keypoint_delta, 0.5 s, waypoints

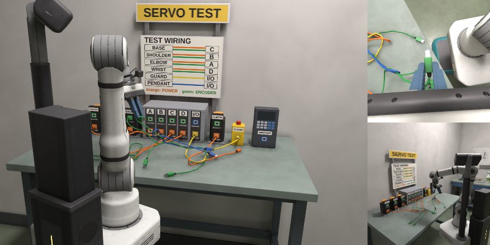R -172 311 1200, 37 90 -25, -57 0 -82, 13. Base. Camera 557, 1 27 96, 100 -2 0

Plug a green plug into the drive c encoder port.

R496465497492502499509501518 B500500500
